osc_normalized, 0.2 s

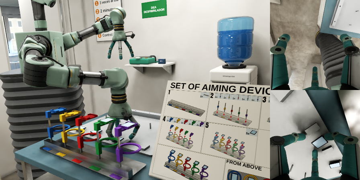R 431 -475 21, -1 0 -100, -97 24 1, 58, tips 0 -37 139, 32 19 139, -32 19 139. L 449 64 307, 0 0 -100, 0 -100 0, 142, tips 0 82 147, 71 -41 147, -71 -41 147. Base. Camera 455 -1375 407, 4 98 -21, 100 -6 -6

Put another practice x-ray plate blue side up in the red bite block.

[-0.001, -0.001, -0.025, 0.000, 0.000, 0.000, 0.23, 0.000, 0.008, -0.009, -0.009, -0.002, -0.009, 0.009, -0.002, -0.009, 0.000, 0.000, 0.000, 0.000, 0.000, 0.000, -1.00, 0.000, 0.000, 0.000, 0.000, 0.000, 0.000, 0.000, 0.000, 0.000, 0.000, 0.000, 0.000]
